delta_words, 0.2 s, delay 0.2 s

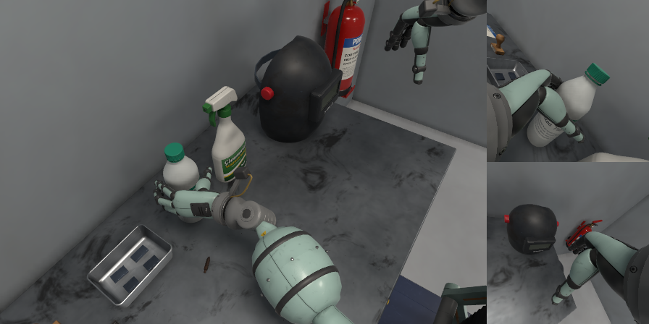R 298 391 591, -1 100 0, -15 -1 99, 96, tips 15 -12 123, 21 106 124, 4 106 125, -13 107 122. L -167 589 468, -31 34 89, 94 0 33, 96, tips 15 12 123, 21 -106 124, 4 -106 125, -13 -107 122. Camera 1571, -4 76 65, 100 6 0

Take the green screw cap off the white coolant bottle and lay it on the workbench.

R right 0 L right 0 close 7t500493501i500508501m500508500r500509500
